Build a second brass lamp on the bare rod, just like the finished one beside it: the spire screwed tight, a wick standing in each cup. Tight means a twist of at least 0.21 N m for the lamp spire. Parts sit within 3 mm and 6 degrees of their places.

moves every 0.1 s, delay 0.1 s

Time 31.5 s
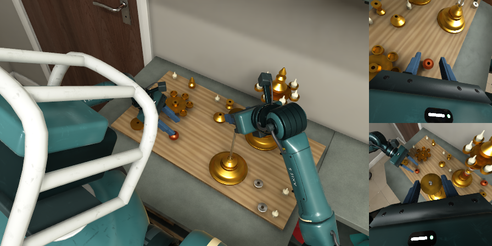C551 R536666390473571565592501538053e570675299 L494715419568570480472500404047e388683399

R499533499 L500520499
R500537499500500500500 L500519500500500500500
R500539499 L499517500501500500475
R500540499 L500510500
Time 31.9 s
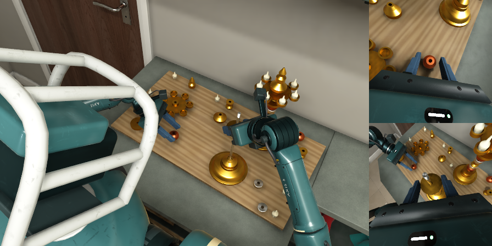C551 R535681390473571565592501538053e568682293 L494723419568570479471500404047e388685397

R499540500 L500503500
R499539500
R499539499
R499537499
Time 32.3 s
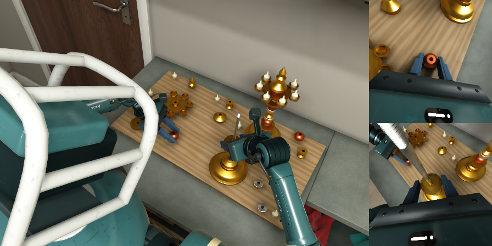C551 R535698389473571565592501538053e565688286 L494725419568570479471500404034e388686397

R499533499
R499525500
R499518500
R499510499
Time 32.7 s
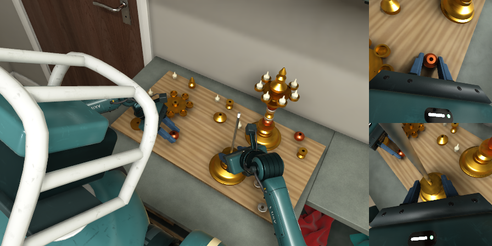C551 R535711389473571565592501538053e562691283 L494725419568570479471500404034e388686397

hold
hold
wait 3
L499499499
hold
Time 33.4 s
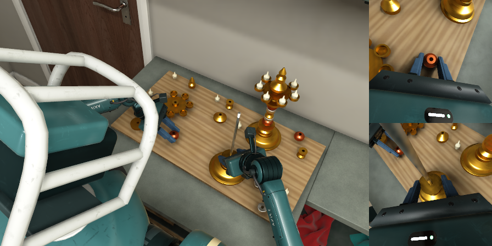C551 R535712389473571565592501538053e562692282 L494725419568570479471500404034e388686397

hold
hold
R499501499499500500515 L500489500
R499501499499500500511 L501476500
L502463499
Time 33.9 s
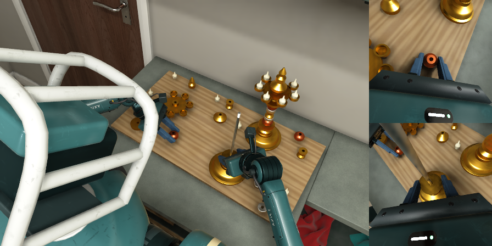C551 R535712389473571564592501538061e562692282 L494720419568570480471500404034e388684398

L505456496
R501499500 L512454490
R501498499 L519456485499500500500
R505495491 L524459481
